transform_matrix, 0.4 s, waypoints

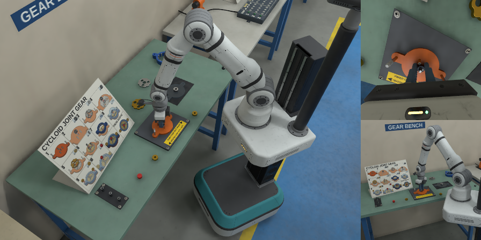R 434 -212 36, 0 0 -100, -43 -90 0, 19. Base. Camera 728 656 1199, -26 -57 -78, -91 42 0
matrix: 0.901 -0.433 0.000 0.434 -0.433 -0.901 0.000 -0.212 0.000 0.000 -1.000 0.036; gripper: 0.019
base: 0.000 0.000 0.000

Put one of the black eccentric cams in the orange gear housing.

matrix: 0.901 -0.433 0.001 0.434 -0.433 -0.901 0.001 -0.211 0.000 -0.001 -1.000 0.034; gripper: 0.034
